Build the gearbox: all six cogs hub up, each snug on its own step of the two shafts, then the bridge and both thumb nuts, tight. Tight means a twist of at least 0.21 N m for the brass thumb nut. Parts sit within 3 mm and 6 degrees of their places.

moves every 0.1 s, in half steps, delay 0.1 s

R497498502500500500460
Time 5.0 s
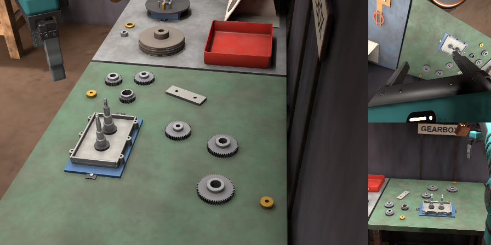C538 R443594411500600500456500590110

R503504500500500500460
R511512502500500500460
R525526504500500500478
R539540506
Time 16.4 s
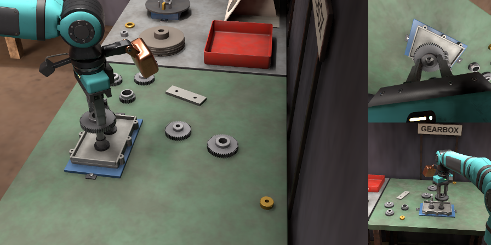C538 R449656454500600500455500590038

R498520497
R498528497
R498534497
R499536498
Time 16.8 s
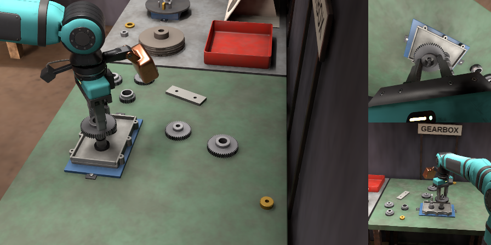C538 R449660453500600500456500590038

R499530498
R499522498
R499510498
hold
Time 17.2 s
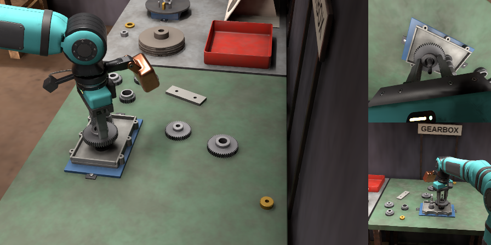C538 R449665453500600500456500590038

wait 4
R498496501
R497498502
R497500502
R497502502
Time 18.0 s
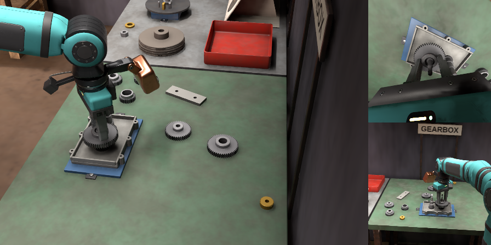C538 R449666453500600500455500590038

R498502501
R498504501
R498504501
R498504501
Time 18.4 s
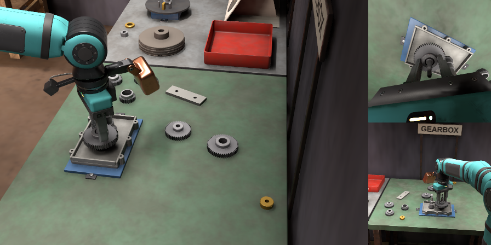C538 R449667453500600500455500590038

R497504500
R497504500
hold
hold
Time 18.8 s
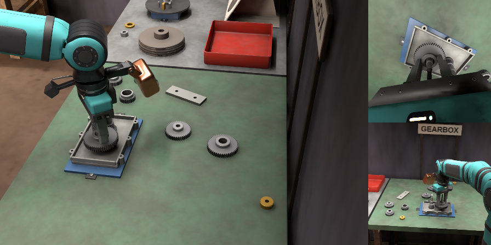C538 R449669453500600500455500590038

hold
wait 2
R498498501
R498502501
R498506501
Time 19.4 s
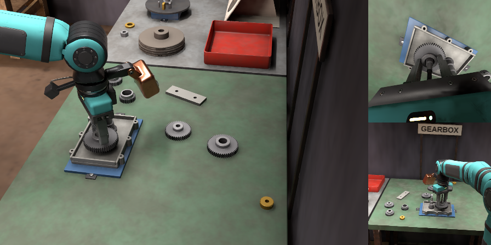C538 R449669453500600500455500590038

R498508501
R498510501
R498508501
R498506501
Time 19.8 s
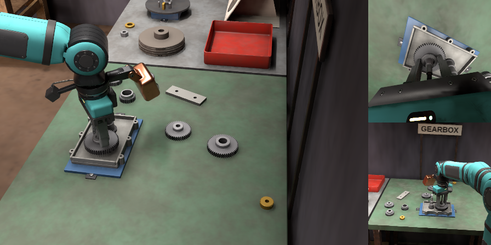C538 R449671453500600500456500590038

R497504500
R498506501
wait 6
R497502500
R497500500500500500516
hold
hold
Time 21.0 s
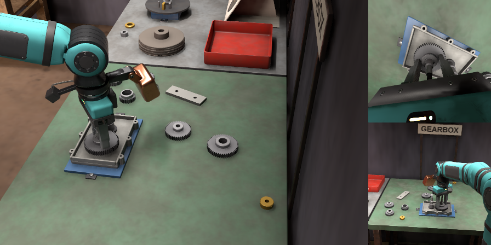C538 R449672453500600500456500590054

R497498500
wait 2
R498486501
R498472501
R498450501
R497432500
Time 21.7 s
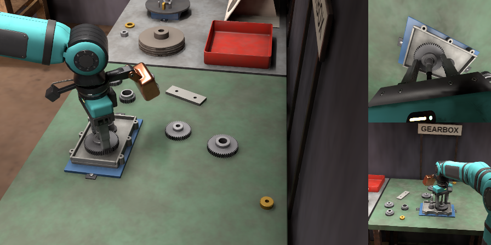C538 R449670453500600500456500590054

R497410500
R498396501
R502392516
R505402534
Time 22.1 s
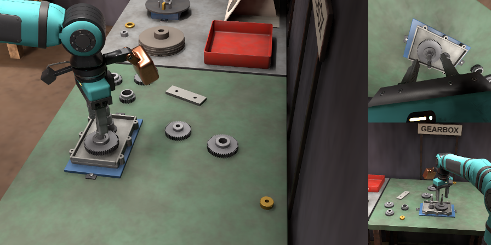C538 R449658453500600500456500590054

R509434565
R513468589
R515494607
R518504615
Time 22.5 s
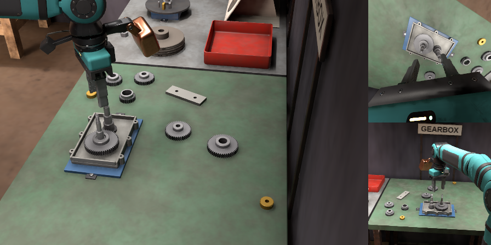C538 R450646462500600500456500590054

R520506616
R518508618502500499500
R518522615
R517536609
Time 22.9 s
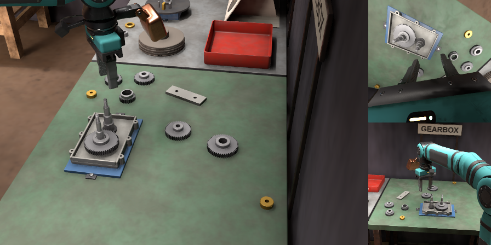C538 R454647480500600499456500590054

R517554599
R517568589
R515570576
R510564562
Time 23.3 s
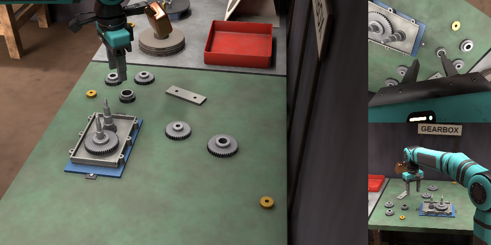C538 R457654497500600499456500590054

R505548548
R504536536
R501520522
hold
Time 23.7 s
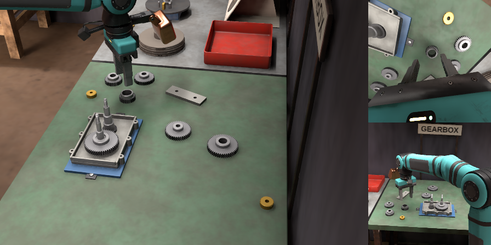C538 R458664506500600500456500590054

R500502503
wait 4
R499498498
hold
R499500498
hold
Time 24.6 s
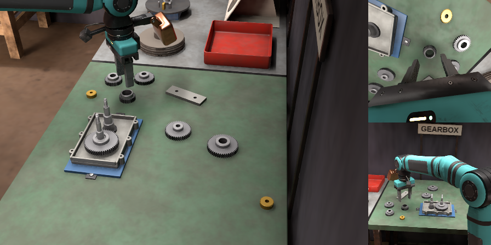C538 R459665507500600500456500590054

R499498498
hold
hold
R499506498500500500494
R499516498
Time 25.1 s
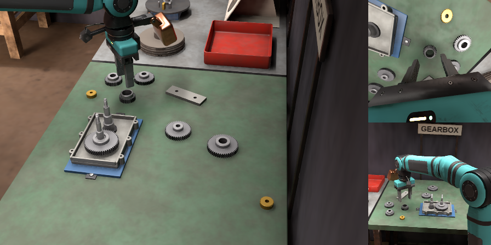C538 R459665507500600500456500590054

R499528498
R500538500
R500544500
R500546500
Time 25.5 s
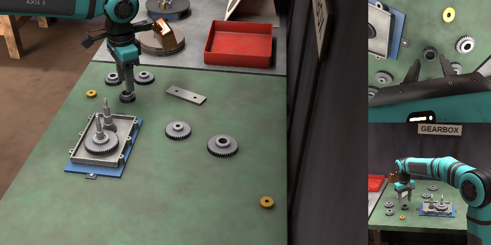C538 R459670507500600500456500590048

R499540498
R499530498
hold
R497508500
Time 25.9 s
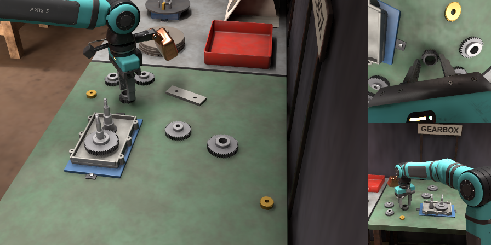C538 R459677507500600500456500590048

hold
hold
R499498498500500500460
R499498498500500500460
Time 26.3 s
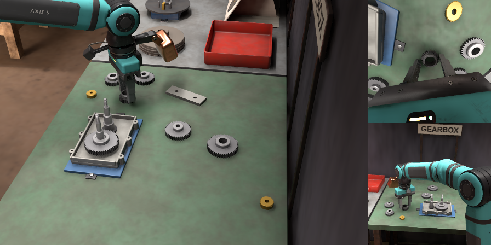C538 R459678507500600500456500590048

R499496498500500500460
R500498500500500500490
R498498501500500500490
R497498500500500500490
hold
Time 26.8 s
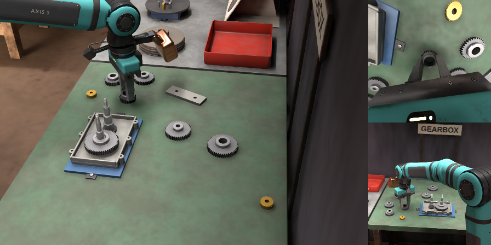C538 R459678507500600500456500590034

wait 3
R500484500
R500468500
R500446500
R498430497
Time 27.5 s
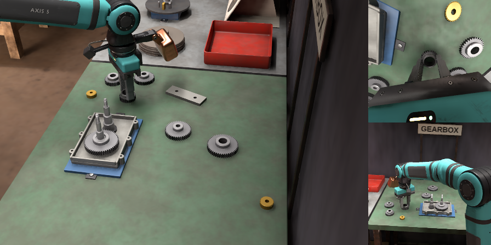C538 R459676507500600500456500590034

R497410490500502500500
R494396477
R490394455
R487402433500502500500
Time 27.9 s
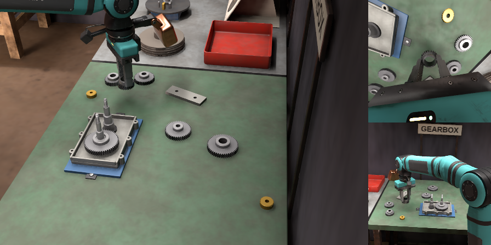C538 R459664506500600500456500590034

R484412416
R481422405
R478444398499502498500
R477464389499502498500
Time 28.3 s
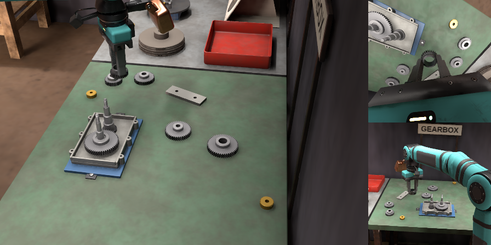C538 R457649494500600500457499590034

R475484383
R476498384500502500500
R479522409498502501500
R486540439
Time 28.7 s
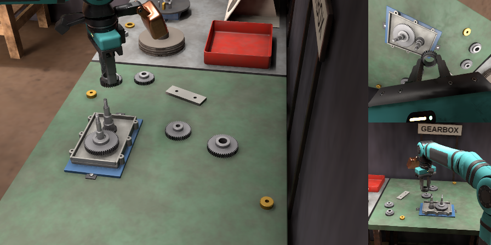C538 R453645476500600501458500591034

R492550469497502500500
R496544488
R498528497
hold
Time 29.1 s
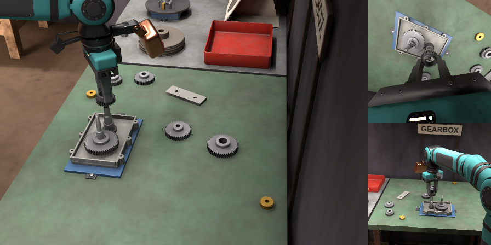C538 R452652468500600500459500591034

hold
R497498500
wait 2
R497504500
R497512500
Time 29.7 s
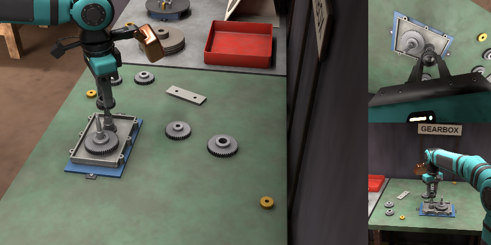C538 R452654468500600500459500591034

R497524500
R497532500
R497540500
R500540500
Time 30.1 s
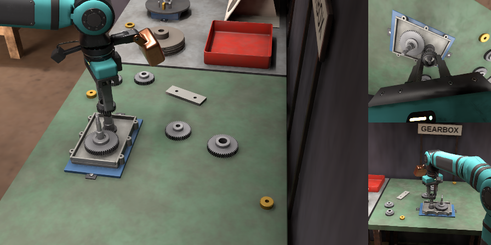C538 R452657468500600500459500591034

R500534500
R498526501
R497516500
hold
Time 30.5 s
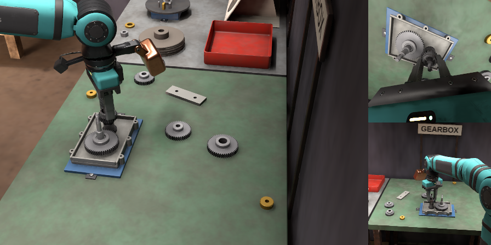C538 R452664468500600500459500591034

hold
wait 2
R498500501
R498502501
R498506501
